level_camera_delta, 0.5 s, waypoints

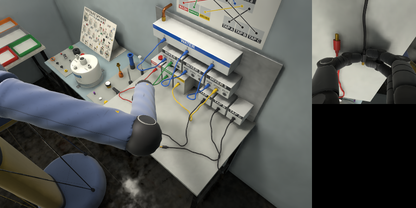R -155 1150 725, -6 99 9, -56 4 -83, 8, tips 0 -16 159, 15 14 160, -15 14 160. Base. Camera 1961, -5 80 60, 100 6 0

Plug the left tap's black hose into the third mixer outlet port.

R498500496499500500497t500500499i500499500m500498500 B500500500
